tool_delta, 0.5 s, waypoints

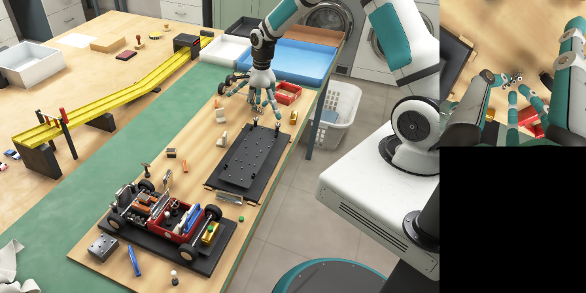R 138 683 1040, 0 100 0, 66 0 76, 24, tips 0 -20 146, 110 -36 132, 11 15 147, -12 17 147, -110 -36 132. Base. Camera 730, 0 65 76, 100 0 0

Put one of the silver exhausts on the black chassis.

R500500514500500500482t500510500i503499497m494493500r505493500l497499497
